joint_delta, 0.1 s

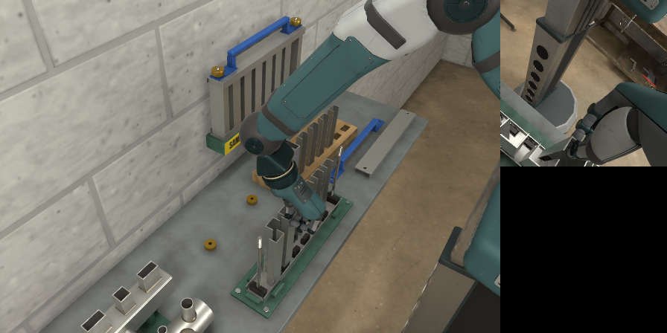R joints 74 40 105 60 -165, 146 -398 180, -10 -22 -97, -6 97 -22, 0, tips 14 32 126, 20 43 117, 5 43 113. Torso joints 803. Base. Camera 660 -147 844, -60 -43 -67, -59 81 0

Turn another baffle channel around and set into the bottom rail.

R500505500494500500t501518495i499494496m500493495 B500500500
